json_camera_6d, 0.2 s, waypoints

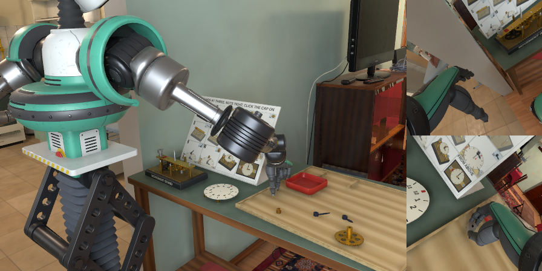R 237 176 1226, 5 95 29, 35 -29 89, 15, tips 15 32 124, 24 64 125, 6 60 125, -10 43 56, -22 42 51. L -432 49 1455, 4 95 29, -68 24 -69, 96, tips 15 12 123, 21 -106 124, 4 -106 125, -13 -107 122, -28 -104 102. Base. Camera 1390, -5 -96 -29
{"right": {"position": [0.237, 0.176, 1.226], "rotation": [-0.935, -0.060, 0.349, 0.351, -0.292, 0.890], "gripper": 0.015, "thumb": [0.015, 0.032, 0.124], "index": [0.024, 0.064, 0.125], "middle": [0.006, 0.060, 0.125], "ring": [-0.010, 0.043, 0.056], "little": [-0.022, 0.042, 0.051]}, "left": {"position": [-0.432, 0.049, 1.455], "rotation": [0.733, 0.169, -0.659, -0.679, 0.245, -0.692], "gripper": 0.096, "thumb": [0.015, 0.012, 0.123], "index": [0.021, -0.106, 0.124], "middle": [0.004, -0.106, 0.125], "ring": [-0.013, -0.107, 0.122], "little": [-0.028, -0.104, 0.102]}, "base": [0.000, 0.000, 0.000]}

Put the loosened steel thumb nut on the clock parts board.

{"right": {"position": [0.237, 0.176, 1.226], "rotation": [-0.935, -0.060, 0.349, 0.351, -0.292, 0.890], "gripper": 0.001, "thumb": [0.017, 0.045, 0.121], "index": [0.022, 0.056, 0.123], "middle": [0.006, 0.056, 0.123], "ring": [-0.010, 0.042, 0.056], "little": [-0.021, 0.041, 0.051]}, "left": {"position": [-0.432, 0.049, 1.455], "rotation": [0.733, 0.169, -0.659, -0.679, 0.245, -0.692], "gripper": 0.096, "thumb": [0.015, 0.012, 0.123], "index": [0.021, -0.106, 0.124], "middle": [0.004, -0.106, 0.125], "ring": [-0.013, -0.107, 0.122], "little": [-0.028, -0.104, 0.102]}, "base": [0.000, 0.000, 0.000]}
